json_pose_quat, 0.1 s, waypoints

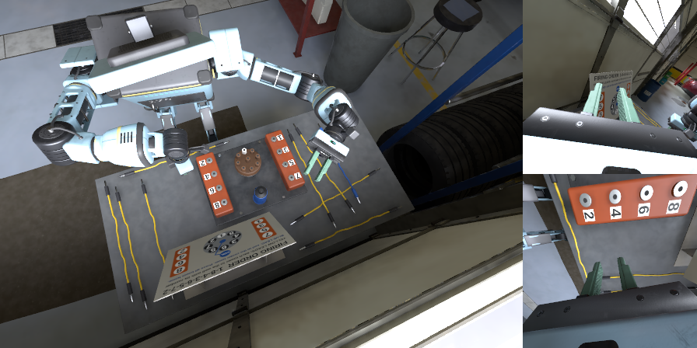R 429 5 199, -4 -12 -99, 96 27 -7, 28. L 615 404 403, 72 -68 -10, -66 -73 21, 29. Base. Camera 805 163 1071, -31 13 -94, 23 97 6
{"right": {"position": [0.429, 0.005, 0.199], "rotation": [0.022, 0.600, 0.797, -0.059], "gripper": 0.028}, "left": {"position": [0.615, 0.404, 0.403], "rotation": [0.313, 0.715, -0.199, 0.593], "gripper": 0.029}, "base": [0.000, 0.000, 0.000]}

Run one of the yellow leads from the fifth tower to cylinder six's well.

{"right": {"position": [0.430, 0.004, 0.199], "rotation": [0.018, 0.598, 0.799, -0.061]}, "left": {"position": [0.616, 0.402, 0.403], "rotation": [0.312, 0.716, -0.199, 0.592]}, "base": [0.009, -0.022, -0.057]}
